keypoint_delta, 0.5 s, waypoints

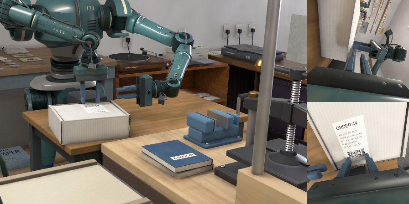R -206 462 1652, 0 100 0, -92 0 -39, 42. L -107 447 1697, -92 4 -38, -4 -100 -1, 15. Base. Camera 561, 1 27 96, 100 -4 0

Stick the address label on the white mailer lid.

R499512502500499499500499499 L500500500500500500500500500
